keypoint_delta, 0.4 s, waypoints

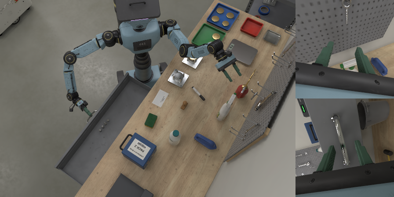R -502 1859 681, 69 17 -70, -14 99 10, 45. L 463 1323 706, 54 35 -77, -84 24 -48, 51. Camera 2656, -3 92 40, 100 3 0

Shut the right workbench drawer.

R516503482499500500499500500 L500500500
